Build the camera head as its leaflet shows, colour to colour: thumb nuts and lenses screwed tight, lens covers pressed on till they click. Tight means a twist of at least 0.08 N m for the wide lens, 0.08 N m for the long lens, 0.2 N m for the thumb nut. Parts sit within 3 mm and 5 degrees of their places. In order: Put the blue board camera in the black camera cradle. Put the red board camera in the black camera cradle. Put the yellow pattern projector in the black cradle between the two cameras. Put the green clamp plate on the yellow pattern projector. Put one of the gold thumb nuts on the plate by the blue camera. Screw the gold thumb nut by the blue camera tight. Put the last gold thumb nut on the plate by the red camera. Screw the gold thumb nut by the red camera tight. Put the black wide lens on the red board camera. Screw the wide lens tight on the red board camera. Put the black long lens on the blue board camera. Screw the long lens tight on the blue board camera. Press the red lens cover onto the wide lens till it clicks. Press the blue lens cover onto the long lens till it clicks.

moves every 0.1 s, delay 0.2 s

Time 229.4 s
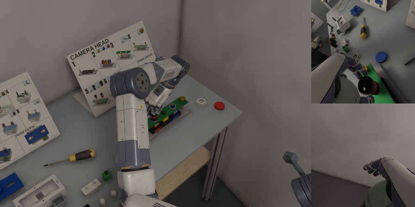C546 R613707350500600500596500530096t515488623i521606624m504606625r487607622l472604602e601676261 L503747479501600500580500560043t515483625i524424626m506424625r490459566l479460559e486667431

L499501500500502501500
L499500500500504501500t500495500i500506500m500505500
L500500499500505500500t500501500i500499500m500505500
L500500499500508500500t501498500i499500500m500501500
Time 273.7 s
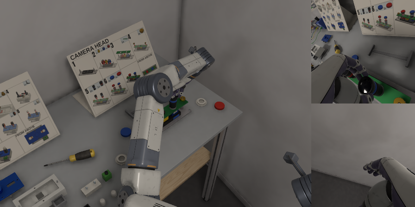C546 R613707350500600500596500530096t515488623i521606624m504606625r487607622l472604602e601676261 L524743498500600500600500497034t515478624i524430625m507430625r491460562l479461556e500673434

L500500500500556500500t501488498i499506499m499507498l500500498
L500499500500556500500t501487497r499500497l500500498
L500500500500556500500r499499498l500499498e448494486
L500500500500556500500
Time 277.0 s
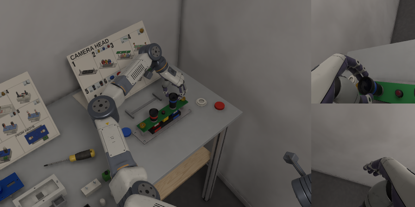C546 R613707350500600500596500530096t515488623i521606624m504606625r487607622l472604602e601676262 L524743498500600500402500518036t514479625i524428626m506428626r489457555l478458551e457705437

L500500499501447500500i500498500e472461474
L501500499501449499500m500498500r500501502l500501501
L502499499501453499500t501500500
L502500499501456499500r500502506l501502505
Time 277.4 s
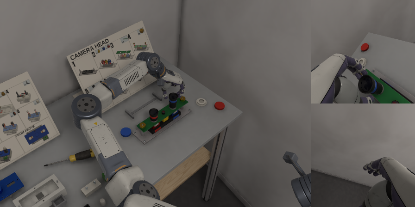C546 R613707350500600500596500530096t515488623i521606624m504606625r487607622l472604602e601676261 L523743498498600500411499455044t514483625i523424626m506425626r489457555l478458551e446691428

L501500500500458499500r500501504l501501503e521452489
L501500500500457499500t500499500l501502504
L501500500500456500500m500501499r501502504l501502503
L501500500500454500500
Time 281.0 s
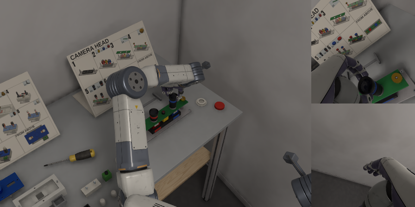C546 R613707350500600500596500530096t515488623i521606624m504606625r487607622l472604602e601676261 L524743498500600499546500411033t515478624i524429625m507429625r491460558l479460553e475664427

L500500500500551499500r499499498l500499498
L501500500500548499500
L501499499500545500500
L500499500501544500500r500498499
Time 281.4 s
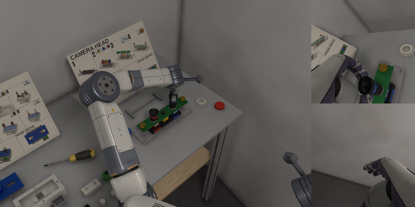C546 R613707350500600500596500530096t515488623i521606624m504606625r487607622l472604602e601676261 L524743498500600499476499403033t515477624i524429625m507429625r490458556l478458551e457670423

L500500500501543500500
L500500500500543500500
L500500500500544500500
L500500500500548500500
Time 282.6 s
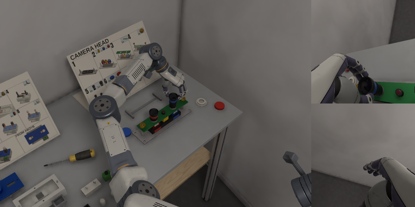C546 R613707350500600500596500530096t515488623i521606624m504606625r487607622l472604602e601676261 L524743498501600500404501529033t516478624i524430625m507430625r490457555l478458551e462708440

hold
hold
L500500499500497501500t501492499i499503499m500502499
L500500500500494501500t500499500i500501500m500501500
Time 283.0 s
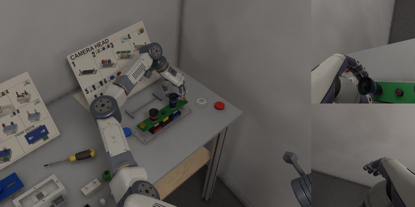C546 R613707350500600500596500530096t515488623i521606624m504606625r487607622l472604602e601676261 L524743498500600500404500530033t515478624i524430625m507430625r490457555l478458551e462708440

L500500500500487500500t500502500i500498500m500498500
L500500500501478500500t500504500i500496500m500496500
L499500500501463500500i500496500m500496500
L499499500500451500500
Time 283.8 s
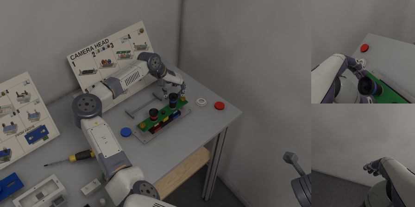C546 R613707350500600500596500530096t515488623i521606624m504606625r487607622l472604602e601676261 L524743498499600499411499455043t515483624i524425625m507425625r490457557l478459551e447691428

L501499500500457499500r500502504e523450488
L501499500500457500500l501501504
L501500500500456500500l500500502
L501500500500454500500r500500502l500500501
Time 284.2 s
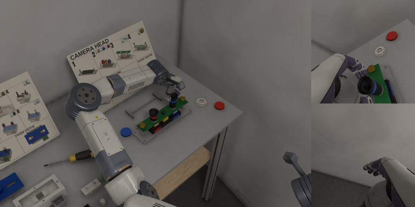C546 R613707350500600500596500530096t515488623i521606624m504606625r487607622l472604602e601676262 L524743498500600500453499412043t515482624i524425625m507424625r490461563l479461558e454671423

L500500501500448499500
L500500501501443500500r500499501e552485508
L500500501501441500500r500499501
L501500500500442500500e556501513
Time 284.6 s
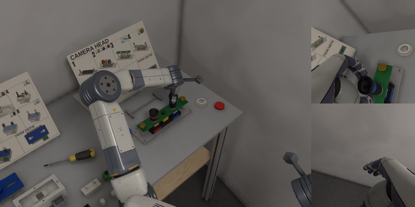C546 R613707350500600500596500530096t515488623i521606624m504606625r487607622l472604602e601676262 L524743498500600500528500404042t515482624i524425625m507424625r490461565l479461559e472662424

L500500500499441500500
L500500500499441500500
L500501500500441500500e549523515
L500501500500441500500
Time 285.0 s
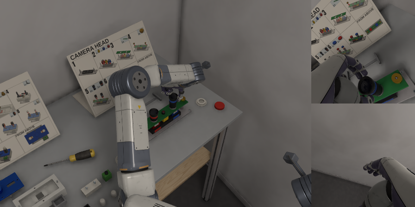C546 R613707350500600500596500530096t515488623i521606624m504606625r487607622l472604602e601676262 L524743498500600500583500445042t515482624i524425625m507424625r490460566l479461559e493665430

L500500500500441499500
L500500500499446499500
L499500500499466499500
hold
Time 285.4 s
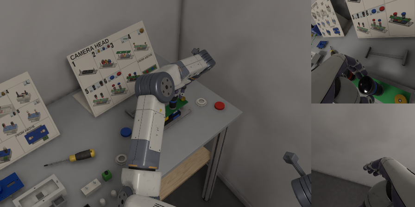C546 R613707350500600500596500530096t515488623i521606624m504606625r487607622l472604602e601676262 L524743498500600501597500523042t515482624i524425625m507424625r490460566l479461559e508678436

L499499500500498500500
hold
L500500500
hold
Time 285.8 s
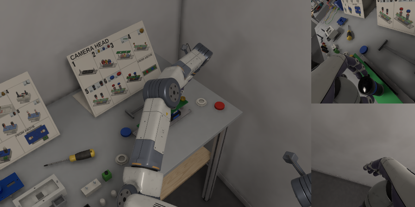C546 R613707350500600500596500530096t515488623i521606624m504606625r487607622l472604602e601676262 L524743498500600500591500542042t515482624i524425625m507424625r490460566l479461559e510681437

Lt500498500m500501500
L500500500500501500500t500495500i500504500m500505500
L500501500500502500500t500495500
L500501501500503500500t500495500i500504500m500505500
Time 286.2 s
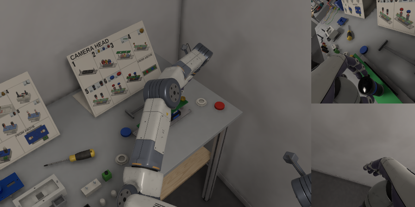C546 R613707350500600500596500530096t515488623i521606624m504606625r487607622l472604602e601676262 L524743498500600500591500542041t515481625i524425625m507425625r490460566l479461559e510681437

L499501501500504500500t500501500i500504500m500505500
L499500500500506500500t500499500i500499500m499500500
L500500500500510500500t500493499i500501500m500502499r500500499
L500501500500516500500t501487498i499503500m500503499r500500497l500500497e494485494
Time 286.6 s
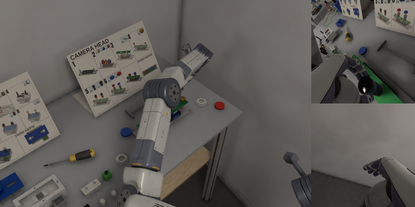C546 R613707350500600500596500530096t515488623i521606624m504606625r487607622l472604602e601676262 L524743498500600500593500538035t515480625i524429625m507430625r490460566l479461559e509680436

L500501500500523500500t501486497i499505499m500505498l501500497
L500500500500535500500i499505499r500500497
L499500500500546500500t500487497i500506498m500507498r500500497l501499498
L499500500500553500500l500500498e461471485
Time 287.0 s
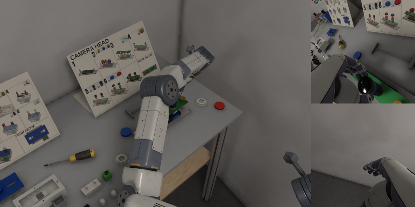C546 R613707350500600500596500530096t515488623i521606624m504606625r487607622l472604602e601676261 L524743498500600500599500513033t516477624i523429625m506429625r490460563l479461557e505673434

L499500500500555500500r500500497l500500498
L500500500500556500500i499505499m500506499r500500497l500500498e453481485
L500500500500556500500
L500500500500556499500r500499498l500499498e447495486
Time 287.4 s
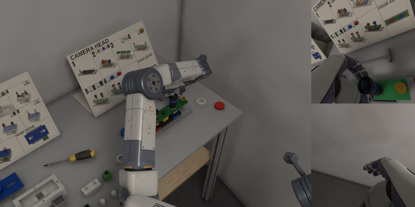C546 R613707350500600500596500530096t515488623i521606624m504606625r487607622l472604602e601676261 L524743498500600499582500443033t515478624i524429625m506430625r491460560l479460554e487663428

L500500500500556499500
L500500500500554500500
L500500500500552500500r499499499l500499499e453517493
L500500500500548499500
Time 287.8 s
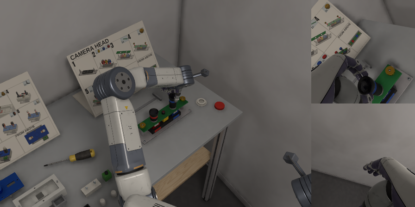C546 R613707350500600500596500530096t515488623i521606624m504606625r487607622l472604602e601676261 L524743498500600499518499402033t515477624i524429625m506429625r491459558l479459552e466664424

L500500500500545499500
L500500500500542499500i499506499r500499499
L499500501500542500500
L500500501500543500500
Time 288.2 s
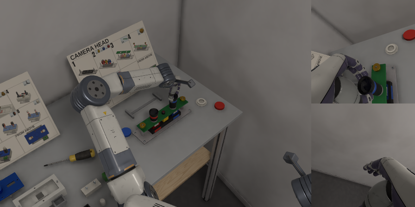C546 R613707350500600500596500530096t515488623i521606624m504606625r487607622l472604602e601676261 L524743498500600500448500415033t515477624i524429625m506429625r490458557l478458551e451676424

L500500500500545500500
L500500500500548500500
L500500500500551501500
L500500500500554501500
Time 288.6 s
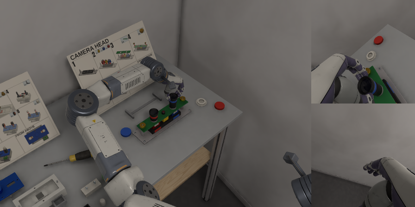C546 R613707350500600500596500530096t515488623i521606624m504606625r487607622l472604602e601676261 L524743498500600500412500453033t515477624i524429625m506429625r490458556l478458551e447695430

L500500500500554500500
L500501500500537500500
L500501500500516500500
hold
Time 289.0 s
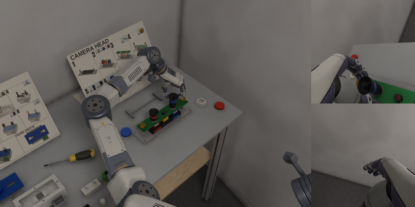C546 R613707350500600500596500530096t515488623i521606624m504606625r487607622l472604602e601676261 L524743498501600500403501523033t515478624i523429625m506430625r490458556l478458551e461707439

hold
hold
L500500500500498501500t500493499i500503500m500503499
L500500500500495501500t500499500i500501500m500501500
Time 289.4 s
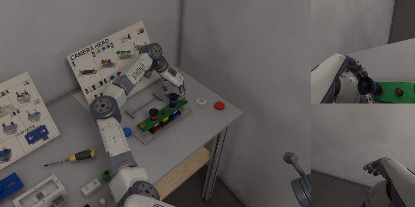C546 R613707350500600500596500530096t515488623i521606624m504606625r487607622l472604602e601676261 L524743498500600500404500530033t515478624i523430625m506430625r490458556l478458551e462708440

L500500500500487500500t500502500i500498500m500498500
L500500500500478500500t500504500i500496500m500496500
L499500500500462500500i500496500m500496500
L499500500500451500500i500498500
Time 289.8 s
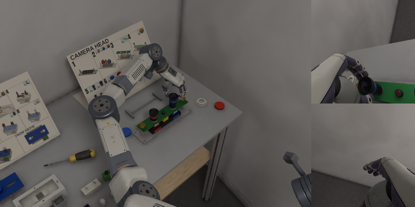C546 R613707350500600500596500530096t515488623i521606624m504606625r487607622l472604602e601676262 L524743498500600500402500518037t515480625i524428625m506429626r490458556l478458551e457705437

L499500499501448500500i500499500m500498500r500502503l500501503e472461474
L500499499501451499500i500499500r500502506
L500499500501455499500r500500505l501503504
L500500501500456499500r500500503l501501504e512450485
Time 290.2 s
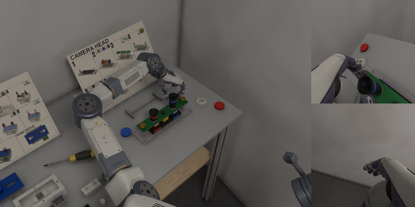C546 R613707350500600500596500530096t515488623i521606624m504606625r487607622l472604602e601676261 L524743498499600500410499456042t515482625i524425625m506425626r490459558l478459553e447691428

L501500500500458500500r500500502l501501504
L502500500500458500500r500500502
L502499499501457500500r500500502l500500502
L501500500501455499500r500500502
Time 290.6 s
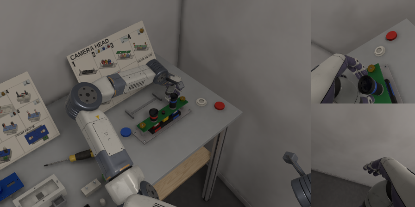C546 R613707350500600500596500530096t515488623i521606624m504606625r487607622l472604602e601676262 L524743498499600499451499413043t515483625i524425625m506424626r490460563l479461558e454671423

L500500501500451499500r500500502l500500501
L500500501500445499500e552485507
L500500501500442500500
L500500500500441501500e558500512
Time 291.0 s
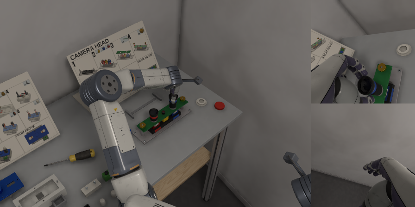C546 R613707350500600500596500529096t515488623i521606624m504606625r487607622l472604602e601676262 L524743498500600500513500401043t515483625i524425625m506424626r490459565l479461559e472661423

L500500500500441500500
L500500500500440500500
L500500500499441499500e548523516
L500501500499441499500
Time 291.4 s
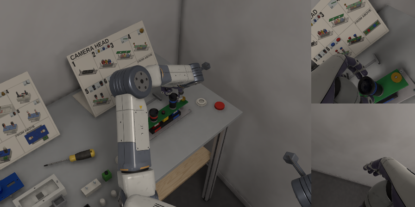C546 R613707350500600500596500529096t515488623i521606624m504606625r487607622l472604602e601676262 L524743498500600501581501442043t515483625i524425625m506424626r490459566l479461559e494663428

L500500500499441500500
L499500500499443500500
L499500500500462500500
L499500500500484499500
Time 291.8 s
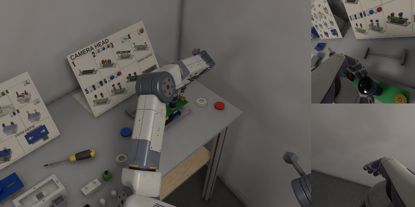C546 R613707350500600500596500529096t515488623i521606624m504606625r487607622l472604602e601676262 L524743498500600500598500520043t515483625i524425625m506424626r490459566l479461559e509677435

hold
L500499499
hold
Lt500494500i500505500m500506500
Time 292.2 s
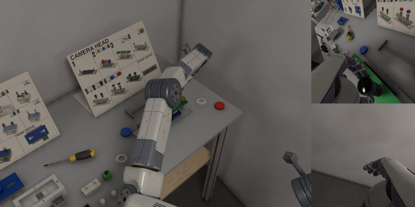C546 R613707350500600500596500530096t515488623i521606624m504606625r487607622l472604602e601676262 L524743498500600500591500542043t515483625i524425625m506424626r490459566l479461559e511680436

L500500501500501501500
L500499500500503501500i500505500m500506500
L500499500500504500500t500500499i500505500m500501500
L500499500500506500500t500497499i500501500m500502499
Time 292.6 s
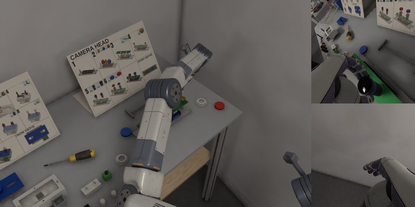C546 R613707350500600500596500530096t515488623i521606624m504606625r487607622l472604602e601676262 L524743498500600500591500541036t515479625i524429625m506429626r490459566l479461559e511680436

L500500500500509500500t500492498i499503499m500504498r500500499l500500499
L501500500500515500500t501487498i499504499m500506498r500500497l501500497
L501500500500522500500t501487498i499505499m500506498e492481492
L500500500500532500500r500500497l501499497
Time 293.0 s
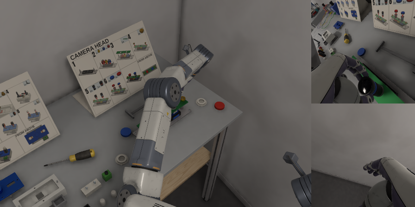C546 R613707350500600500596500530096t515488623i521606624m504606625r487607622l472604602e601676262 L524743498500600500595500532034t515479624i524429625m506430625r490459565l479461559e509677435

L500500500500544500500t500489498i500506499r500500497l501500497
L500500500500552500500l500500498e465469485
L500500500500555500500r500500497l500500498
L500500500500556500500
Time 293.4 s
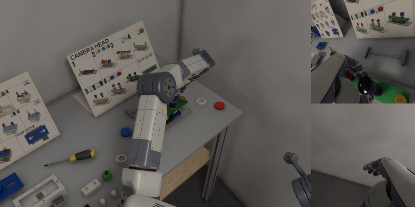C546 R613707350500600500596500530096t515488623i521606624m504606625r487607622l472604602e601676261 L524743498500600500598500483033t515478624i524429625m506429625r490459561l479461555e500666430

L500500500500556500500r500499497l500499498e450486486
L500500500500556500500
L500500500500556500500e446500487
L500500500500555499500r499499499l500499499
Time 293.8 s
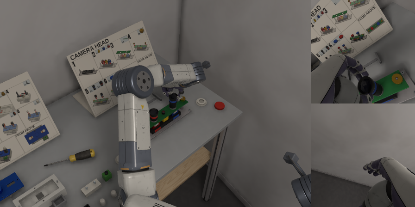C546 R613707350500600500596500530096t515488623i521606624m504606625r487607622l472604602e601676261 L524743498499600500558500418033t515478624i524430625m506430625r490459558l479460553e480660425

L500500500500552499500e450515493
L500500500500549500500
L500500500500546500500r500499499l500499499
L500500500500543500500
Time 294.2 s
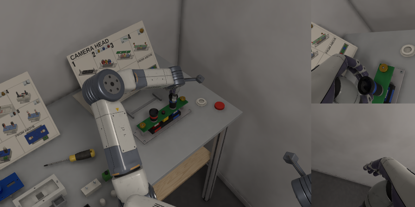C546 R613707350500600500596500530096t515488623i521606624m504606625r487607622l472604602e601676261 L524743498500600500486500401033t515478624i524430625m506430625r490458557l478459552e460666422

L500500500500542500500
L500500500500543500500
L500500500500544500500
L500500500500547500500
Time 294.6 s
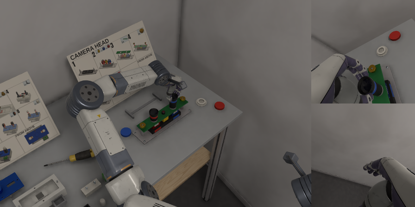C546 R613707350500600500596500530096t515488623i521606624m504606625r487607622l472604602e601676261 L524743498500600500433500426033t515478624i524430625m506430625r490457556l478458551e447683426

L500500500500551500500
L500500500501554500500
L500500500501555500500
L500500500500541500500
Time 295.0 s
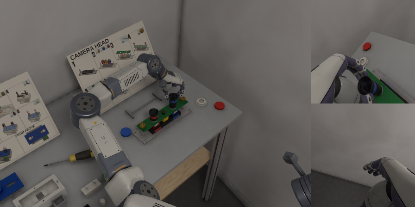C546 R613707350500600500596500530096t515488623i521606624m504606625r487607622l472604602e601676261 L524743498500600500401500483033t515478624i524430625m506430625r490457556l478458551e452701434

L500500500499520500500
L500500500500505501500
hold
hold
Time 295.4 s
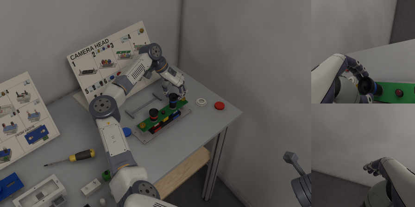C546 R613707350500600500596500530096t515488623i521606624m504606625r487607622l472604602e601676261 L524743498501600499404501529033t515478624i524430625m506430625r490457556l478458551e462707440

L500500500500498500500t500492499i499503499m500503499
L500500500500495500500t500498500i500501500m500501500
L500500500500487500500t500501500i500498500m500498500
L500500500500477501500t500503500i500496500m500496500
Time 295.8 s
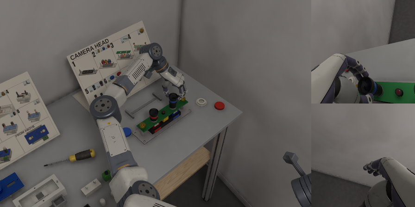C546 R613707350500600500596500530096t515488623i521606624m504606625r487607622l472604602e601676261 L524743498501600500404501528034t515479624i524430625m506430625r490457556l478458551e461707439

L499500500500462501500t501504500i500495500m500496500
L499500500501450500500t501503500i500497500m500497500
L499499500501448499500t500501500i500498500m500498500r500501501l500501501e472460473
L500499499501450499500r500503503
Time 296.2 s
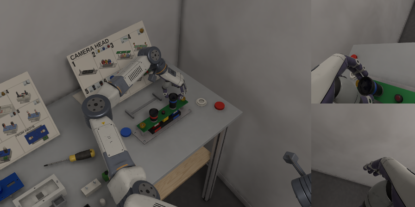C546 R613707350500600500596500530096t515488623i521606624m504606625r487607622l472604602e601676261 L524743498499600499401499490042t515482625i524426625m506426625r490457556l478458551e450699433

L501500500500453500500t500499500r500502506l501502505
L501500500500456500500r500501504l501501503
L501500500501458499500r500500503l501501506e526447487
L501499500501457499500r500500502
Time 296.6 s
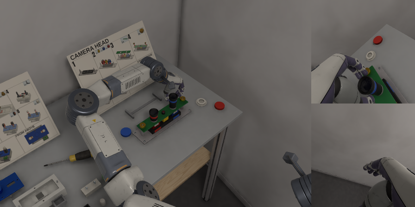C546 R613707350500600500596500530096t515488623i521606624m504606625r487607622l472604602e601676262 L524743498499600499429499429043t515483624i524424625m506424625r490460560l478460554e449680425

L501499499501457499500r500500502l500501504
L501500500500456500500r500500502
L500500501500450500500r500500502e550476501
L500500501500444500500r500500502
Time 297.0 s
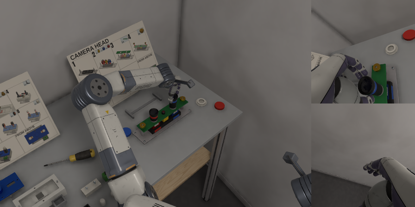C546 R613707350500600500596500529096t515488623i521606624m504606625r487607622l472604602e601676262 L524743498500600500480500402043t515482624i524424625m506424625r490460563l479461559e464662422

L501500501500441500500r500500502e558493509
L501500500500441500500
L500500500500441500500e555510513
L499500500500440500500
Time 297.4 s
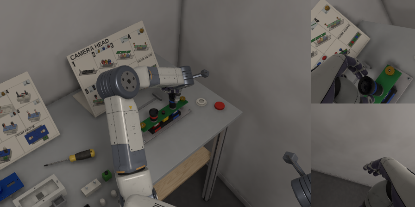C546 R613707350500600500596500530096t515488623i521606624m504606625r487607622l472604602e601676262 L524743498500600500553500415043t515482624i524424625m506424625r490460566l478461560e486659425

L500500500500441499500
L500501500499441499500
L499501500499441499500e537539519
L499501500499445500500
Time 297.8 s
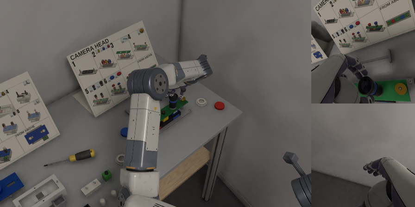C546 R613707350500600500596500530096t515488623i521606624m504606625r487607622l472604602e601676262 L524743498500600501598500481043t515482624i524424625m506424625r490460566l478461560e505668431

L500500500500464500500
L500500500
L500499500500498499500
hold
